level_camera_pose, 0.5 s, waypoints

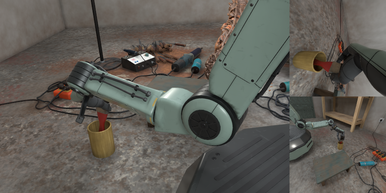R -190 422 799, 40 73 56, -82 0 58, 29, tips 20 22 148, 20 86 150, 8 54 76, -14 51 67. Camera 606, -4 45 89, 100 8 0
R452606450540573556418500558029t500500500i500500500m500500500r500500500

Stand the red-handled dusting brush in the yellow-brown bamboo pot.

R452609449539572557418500557013t502528493i505473492
